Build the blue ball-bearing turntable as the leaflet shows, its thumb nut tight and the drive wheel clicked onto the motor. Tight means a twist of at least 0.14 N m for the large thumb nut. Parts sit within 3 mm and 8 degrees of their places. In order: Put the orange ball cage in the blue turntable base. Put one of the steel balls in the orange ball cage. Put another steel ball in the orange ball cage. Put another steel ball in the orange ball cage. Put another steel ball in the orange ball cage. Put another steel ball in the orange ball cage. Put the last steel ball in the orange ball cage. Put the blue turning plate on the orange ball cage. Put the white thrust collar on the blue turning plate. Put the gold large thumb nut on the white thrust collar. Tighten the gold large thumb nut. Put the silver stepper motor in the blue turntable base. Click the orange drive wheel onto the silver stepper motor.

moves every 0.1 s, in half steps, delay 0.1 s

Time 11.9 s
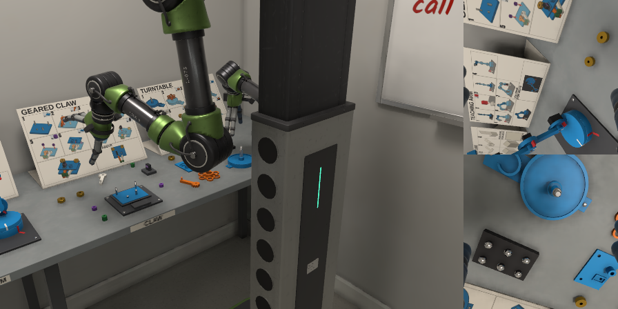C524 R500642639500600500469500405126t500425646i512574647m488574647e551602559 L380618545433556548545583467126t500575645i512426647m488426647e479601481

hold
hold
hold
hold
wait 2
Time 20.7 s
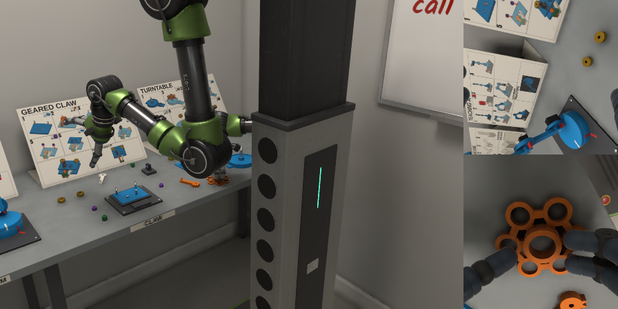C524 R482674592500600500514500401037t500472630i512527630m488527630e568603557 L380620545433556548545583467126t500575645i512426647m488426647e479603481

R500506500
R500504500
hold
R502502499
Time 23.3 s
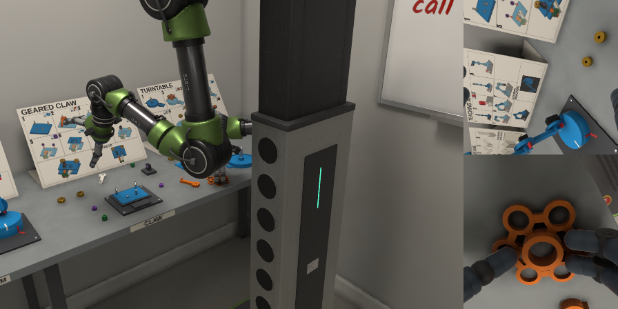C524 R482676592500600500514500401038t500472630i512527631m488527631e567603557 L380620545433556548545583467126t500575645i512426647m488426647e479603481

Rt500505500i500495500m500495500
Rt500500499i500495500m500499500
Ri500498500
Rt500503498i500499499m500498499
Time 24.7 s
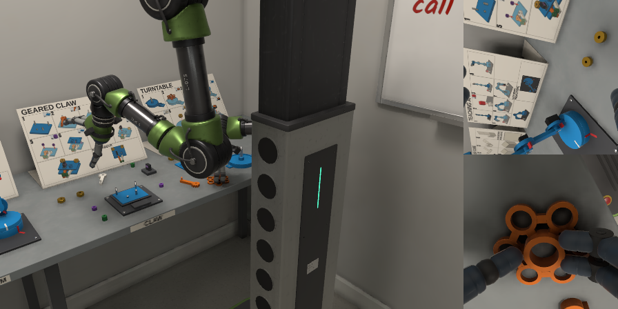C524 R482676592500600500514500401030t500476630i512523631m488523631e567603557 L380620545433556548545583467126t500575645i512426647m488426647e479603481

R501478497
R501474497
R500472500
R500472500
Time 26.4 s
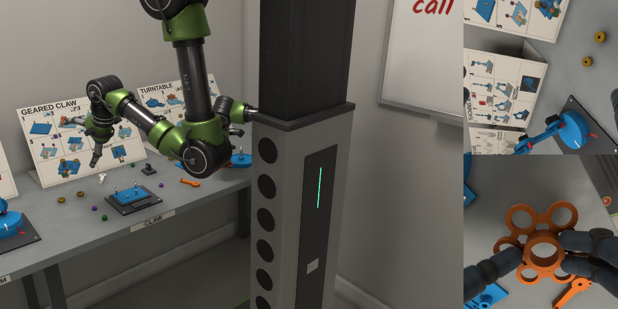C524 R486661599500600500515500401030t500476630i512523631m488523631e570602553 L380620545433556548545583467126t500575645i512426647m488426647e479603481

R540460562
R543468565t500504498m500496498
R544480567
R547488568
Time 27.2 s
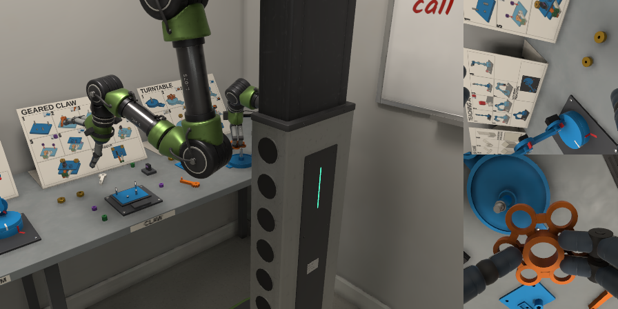C524 R500653621500600500515500401029t500476630i512522630m488523630e566602545 L380620545433556548545583467126t500575645i512426647m488426647e479603481

R528498545
R522498537
R515498522
hold
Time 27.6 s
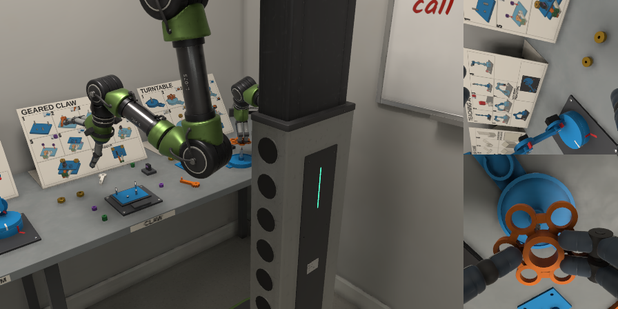C524 R505653629500600500515500401029t500476630i512522630m488523630e562603545 L380620545433556548545583467126t500575645i512426647m488426647e479603481

hold
hold
R499506498
R499514498
R498522501
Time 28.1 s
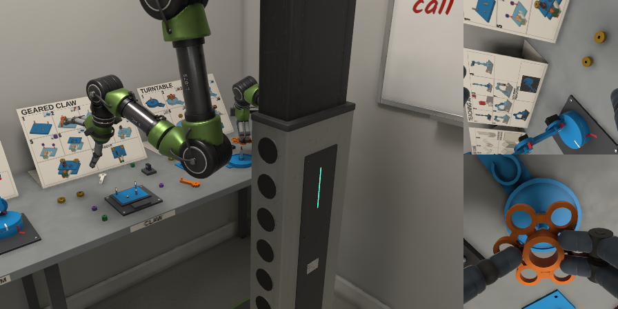C524 R506653631500600501515501401029t500476630i512522630m488523630e561603545 L380620545433556548545583467126t500575645i512426647m488426647e479603481

R499528503498502501500
R499536503
R500542500
R500544500
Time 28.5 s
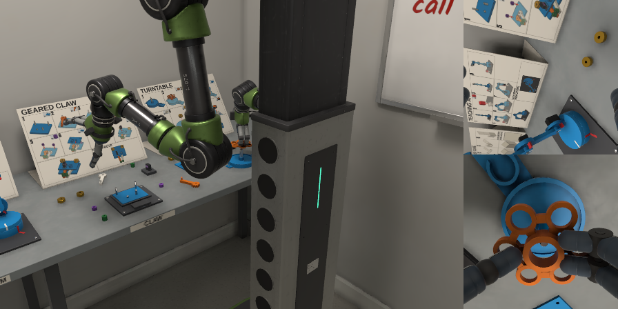C524 R505658632500600500514500401029t500476630i512522630m488523630e560603546 L380620545433556548545583467126t500575645i512426647m488426647e479603481

R500540500
R500532500
R499524498
R499514498
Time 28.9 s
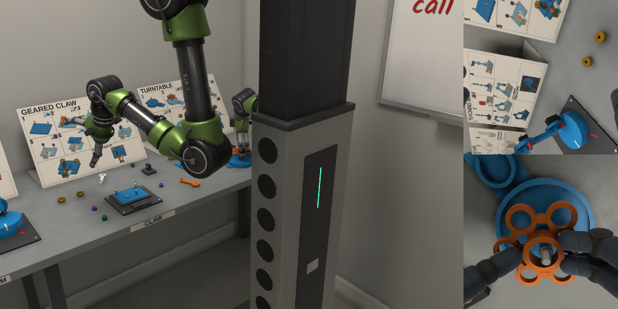C524 R505665632500600500514500401029t500476630i512522630m488523630e560603546 L380620545433556548545583467126t500575645i512426647m488426647e479603481

hold
hold
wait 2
R503502497
R503506497
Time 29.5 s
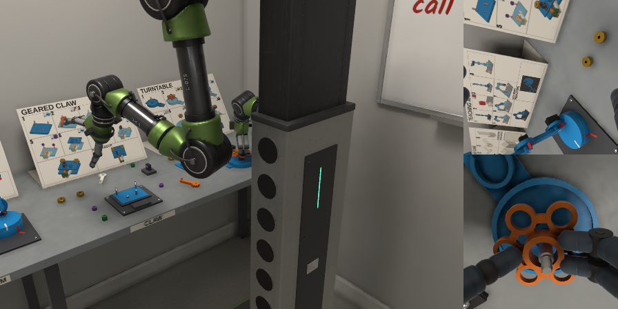C524 R505667632500600500514500401029t500476630i512522630m488523630e560603546 L380620545433556548545583467126t500575645i512426647m488426647e479603481

R502510495
R502512495
R500512496
R501512497
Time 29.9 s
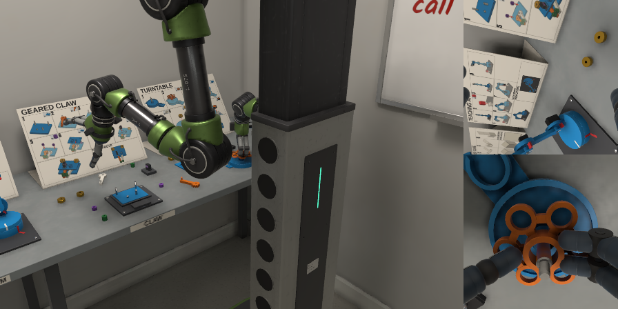C524 R505668631500600500514500401029t500476630i512522630m488523630e560603546 L380620545433556548545583467126t500575645i512426647m488426647e479603481

R502510499
R503510501
R502510499
R501512497
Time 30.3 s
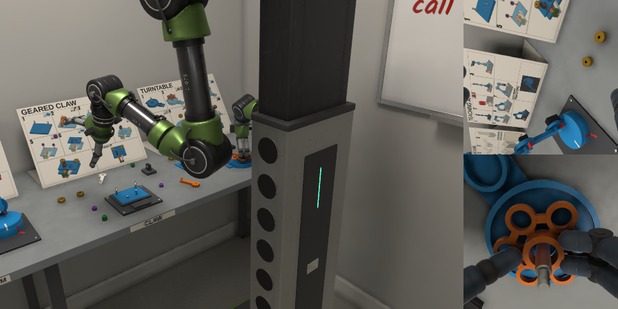C524 R505670631500600500514500401029t500476630i512522630m488523630e560603546 L380620545433556548545583467126t500575645i512426647m488426647e479603481

R501512497
R501510497t500506498i500497499
R501508497
R501506497
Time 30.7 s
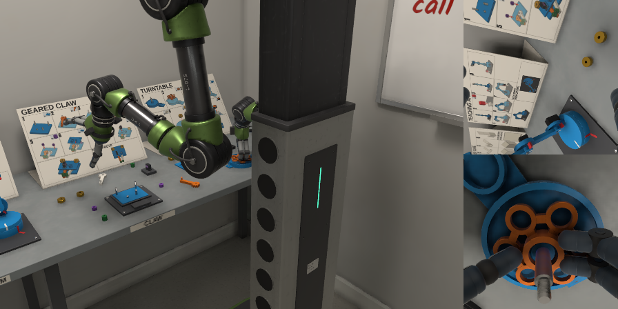C524 R505672631500600500514500401029t500476630i512522630m488522630e560603546 L380620545433556548545583467126t500575645i512426647m488426647e479603481

R500504496t500506497
R501498497t500507497i500496499m500496499
hold
R501498497
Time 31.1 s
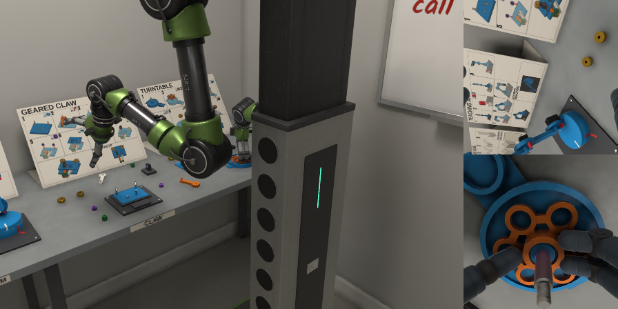C524 R505673631500600500514500401029t500476630i512522630m488523630e560603546 L380620545433556548545583467126t500575645i512426647m488426647e479603481

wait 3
Rt500506497i500497499m500497499
R500498496t500503499i500499500m500499500
Rt500499500i500501500m500501500
Rt500498500i500502500m500502500
Rt500497500i500503500m500503500
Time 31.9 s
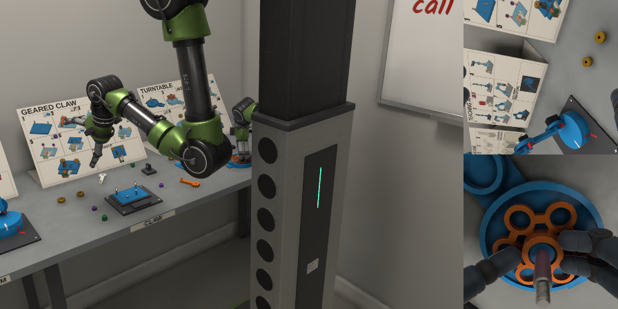C524 R505673631500600500514500401030t500475630i512522631m488523631e560603546 L380620545433556548545583467126t500575645i512426647m488426647e479603481

Rt500497500i500504500m500503500
R502500499m500503500
hold
hold
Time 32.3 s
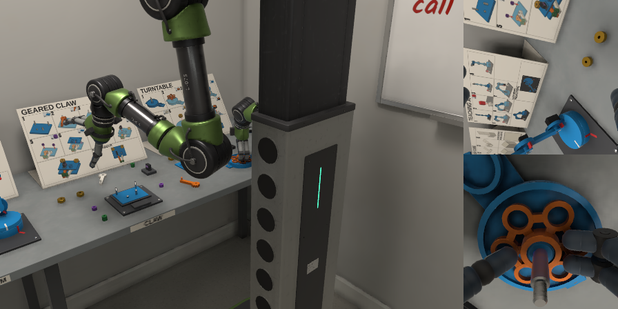C524 R505673631500600500514500401037t500472630i512526631m488526631e560603546 L380620545433556548545583467126t500575645i512426647m488426647e479603481

hold
R499488498
R499474498
R500458500
R501446504
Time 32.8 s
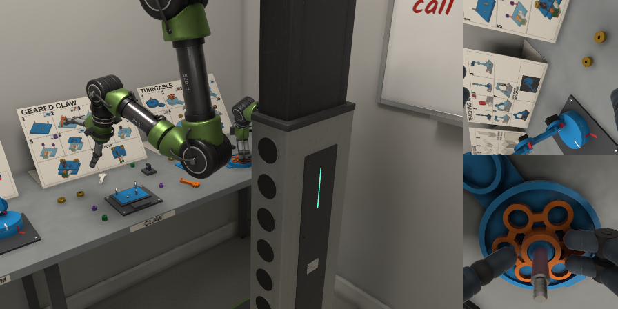C524 R505671631500600500514500401038t500472630i512527631m488527631e561603546 L380620545433556548545583467126t500575645i512426647m488426647e479603481

R501434504499502498500
R500426504
R491426510
R481436518t500505499i500496500m500496500
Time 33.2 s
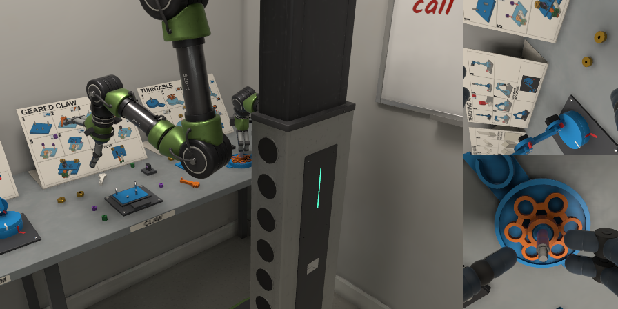C524 R505661632500600500513500401038t500472630i512527631m488527631e561603546 L380620545432556548545583467126t500575645i512426647m488426647e479603481

R466458536t500506499i500495500m500495500
R454482549i500495500m500495500
R446500556t500501500i500499500m500499500
R444508557t500503499i500498499m500498499
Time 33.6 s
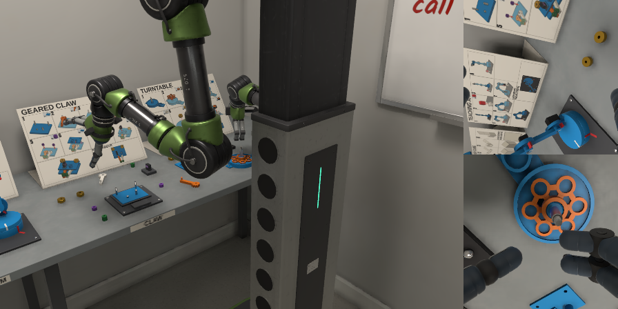C524 R500653637500600500513500401029t500477629i512522631m488523631e556604552 L380620545432556548545583467126t500575645i512426647m488426647e479603481

R443510553t500502500i500498500m500498500
R442512551i500498500
R443518547t500503499i500497499m500497499
R447526546t500501500i500499500m500499500
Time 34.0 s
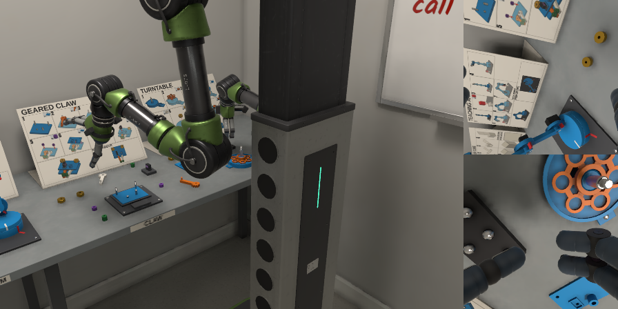C524 R490655646501600499513499401025t500479629i512521630m488521630e548605562 L380620545433556548545583467126t500575645i512426647m488426647e479603481

R449534547t500500501
R453540545t500499501i500501501
R462544540
R470546528
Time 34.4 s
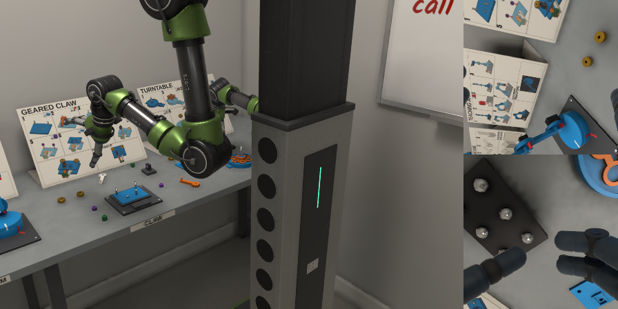C524 R481660654501600499513499401023t500479629i512520630m488520630e540604571 L380620545433556548545583467126t500575645i512426647m488426647e479603481

R485542516
R496536506
R503522501
hold
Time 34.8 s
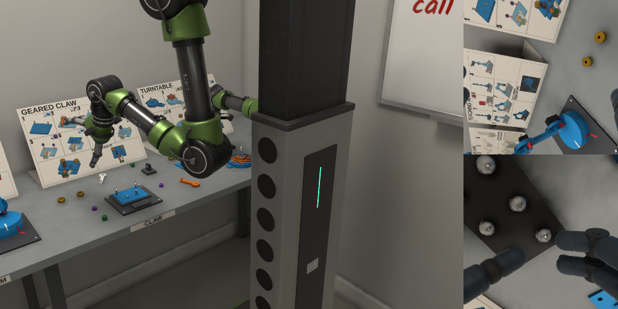C524 R477668658501600499513499401024t500479629i512520631m488520630e536603576 L380620545433556548545583467126t500575645i512426647m488426647e479603481

hold
hold
hold
R501504497
R501508497
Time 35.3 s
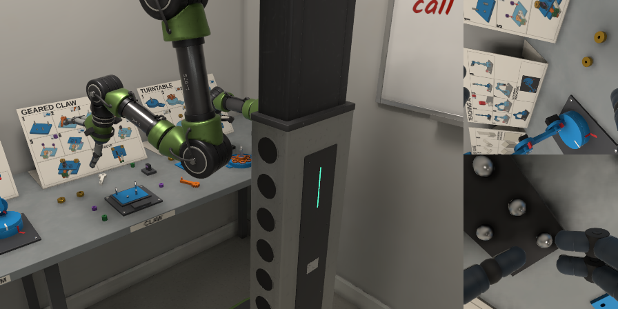C524 R478669658500600499513499401024t500479629i512520631m488520630e536603576 L380620545433556548545583467126t500575645i512426647m488426647e479603481

R501514497
R500514500
R500514500502500499500
R499512498
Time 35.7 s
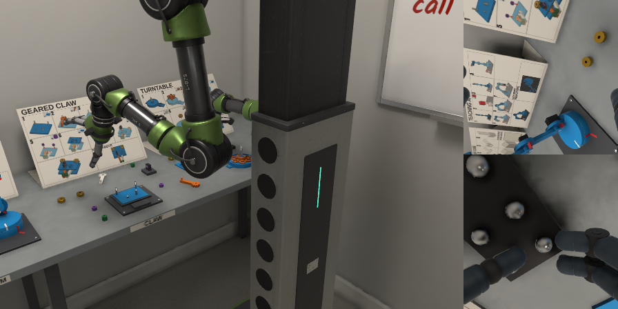C524 R478672658501600499513499401024t500479629i512520631m488520630e536603576 L380620545433556548545583467126t500575645i512426647m488426647e479603481

R501512497
R501510497
R501508497
R501504497
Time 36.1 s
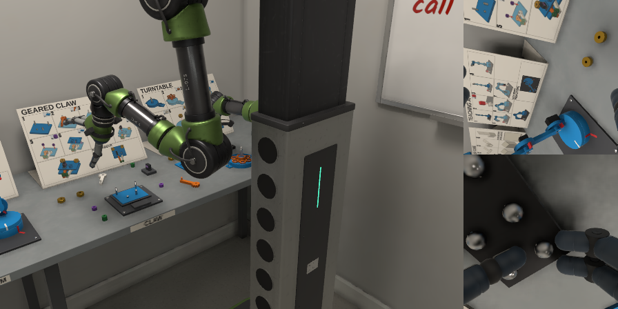C524 R478674658501600500513500401024t500479629i512520631m488520630e536603576 L380620545433556548545583467126t500575645i512426647m488426647e479603481

R501504497
R504504499
hold
hold
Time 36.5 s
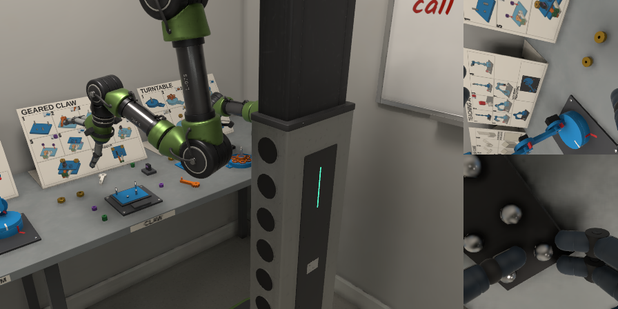C524 R478675658501600500513500401024t500479629i512520631m488520630e536603576 L380620545433556548545583467126t500575645i512426647m488426647e479603481

hold
Rt500499500
hold
Rt500505500i500495500m500495500
Rt500505500
Ri500495500m500495500
Rt500505500i500495499m500495500
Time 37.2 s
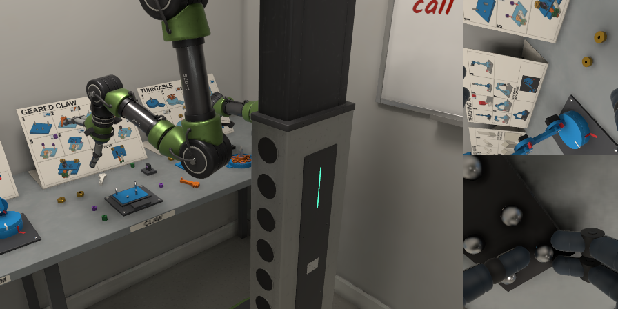C524 R478675658501600500513500401016t500483629i512516631m488516630e536603576 L380620545433556548545583467126t500575645i512426647m488426647e479603481

Ri500495500m500495501
Rt500504500i500495500m500495500
Rt500504500i500495500m500498500
Rt500500501i500499500
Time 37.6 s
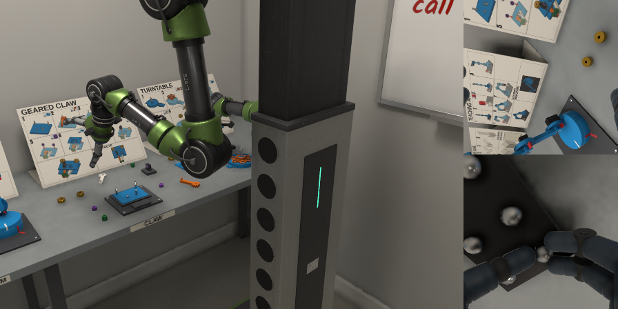C524 R478675658501600500513500401007t500487629i512511631m488512631e536603576 L380620545433556548545583467126t500575645i512426647m488426647e479603481

Rt500501499i500499499m500498499
Rt500503498i500498498m500496498
Rt500502498m500497498
Ri500499499m500497499
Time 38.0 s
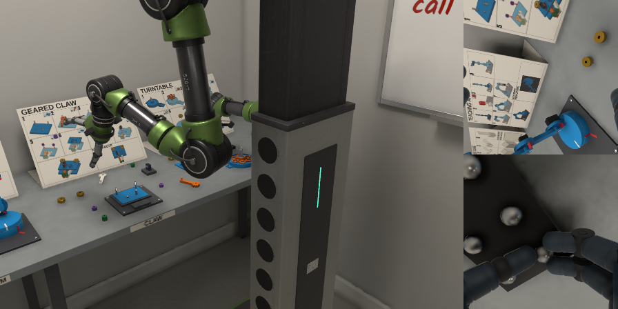C524 R478675658501600500513500401006t500488629i512510630m488511631e536603576 L380620545433556548545583467126t500575645i512426647m488426647e479603481

Rt500502499
Ri500499500
hold
hold
R499488498
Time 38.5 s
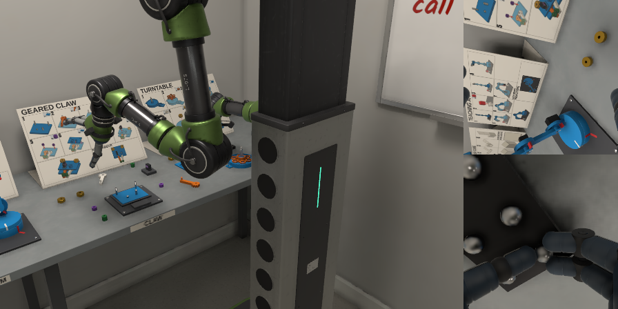C524 R478675658501600500513500401006t500488629i512510630m488511631e536603576 L380620545433556548545583467126t500575645i512426647m488426647e479603481

R499478498t500503499
R501462497
R503452497499500503500i500498499
R510448486
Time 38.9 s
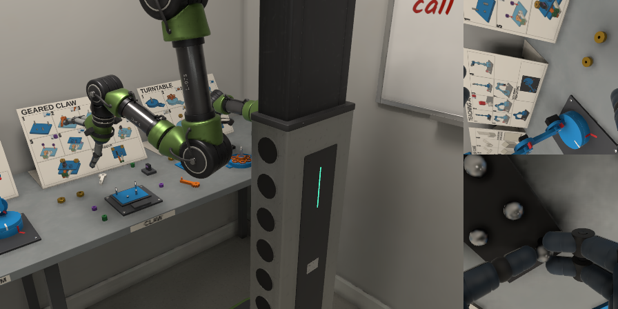C524 R478671657501600500513500401006t500488629i512510631m488511631e536603575 L380620545433556548545583467126t500575645i512426647m488426647e479603481

R516450475499498503500
R526462460500498500500
R535476451
R539488443m500497498
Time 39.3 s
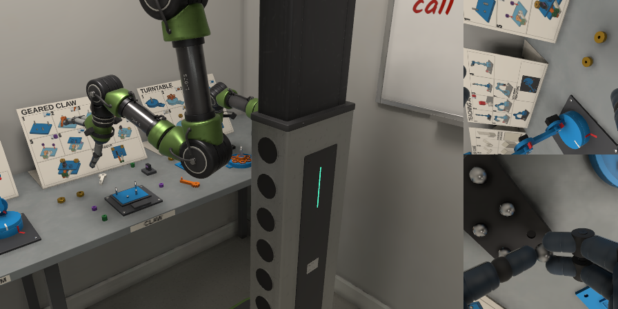C524 R481663653500600500514500401006t500488629i512510630m488511631e539604572 L380620545433556548545583467126t500575645i512426647m488426647e479603481

R540492440
R541494438
R540494436t500503498
R540496436
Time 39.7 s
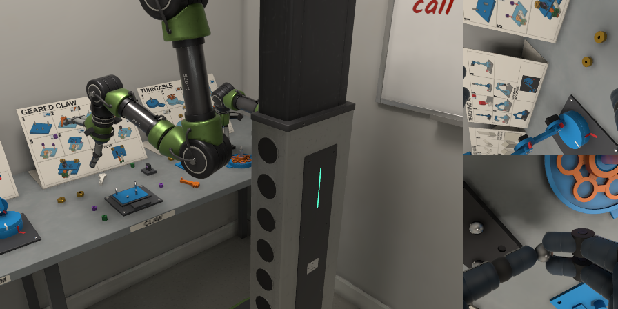C524 R486662645500600500514500401005t500488629i512510630m488511631e547605563 L380620545433556548545583467126t500575645i512426647m488426647e479603481

R538494437
R539496439
R540498440
R534510449
